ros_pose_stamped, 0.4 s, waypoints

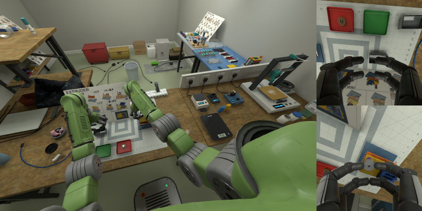R 570 -27 108, -11 -4 -99, 37 -93 0, 19, tips 19 -18 130, 18 18 130, -18 7 126, -18 -7 127. L 543 251 143, 0 -4 -100, 2 100 -4, 22, tips 18 19 131, 18 -19 131, -18 -19 131, -18 19 131. Base. Camera 108 -21 779, 60 -19 -78, -29 -96 0
right_pose: {position: {x: 0.5698, y: -0.0269, z: 0.1083}, orientation: {x: 0.981, y: 0.187, z: -0.058, w: 0.011}}
right_gripper: {position: 0.0192}
right_thumb: {thumb_x: 0.0190, thumb_y: -0.0175, thumb_z: 0.1301}
right_index: {index_x: 0.0184, index_y: 0.0177, index_z: 0.1304}
right_middle: {middle_x: -0.0184, middle_y: 0.0071, middle_z: 0.1262}
right_ring: {ring_x: -0.0184, ring_y: -0.0074, ring_z: 0.1266}
left_pose: {position: {x: 0.5431, y: 0.2510, z: 0.1433}, orientation: {x: 0.010, y: 1.000, z: -0.018, w: 0.000}}
left_gripper: {position: 0.0222}
left_thumb: {thumb_x: 0.0185, thumb_y: 0.0193, thumb_z: 0.1310}
left_index: {index_x: 0.0184, index_y: -0.0189, index_z: 0.1305}
left_middle: {middle_x: -0.0184, middle_y: -0.0188, middle_z: 0.1306}
left_ring: {ring_x: -0.0184, ring_y: 0.0187, ring_z: 0.1306}
base: {forward: 0.0000, left: 0.0000, turn_left: 0.000}

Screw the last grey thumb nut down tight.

right_pose: {position: {x: 0.5707, y: -0.0108, z: 0.1076}, orientation: {x: 0.953, y: -0.298, z: -0.056, w: -0.017}}
right_gripper: {position: 0.0042}
right_thumb: {thumb_x: 0.0180, thumb_y: -0.0115, thumb_z: 0.1271}
right_index: {index_x: 0.0184, index_y: 0.0067, index_z: 0.1257}
right_middle: {middle_x: -0.0184, middle_y: 0.0055, middle_z: 0.1256}
right_ring: {ring_x: -0.0184, ring_y: -0.0058, ring_z: 0.1264}
left_pose: {position: {x: 0.5431, y: 0.2508, z: 0.1434}, orientation: {x: 0.010, y: 1.000, z: -0.017, w: 0.000}}
left_gripper: {position: 0.0221}
left_index: {index_x: 0.0184, index_y: -0.0188, index_z: 0.1305}
left_middle: {middle_x: -0.0184, middle_y: -0.0189, middle_z: 0.1305}
base: {forward: 0.0000, left: 0.0001, turn_left: 0.000}
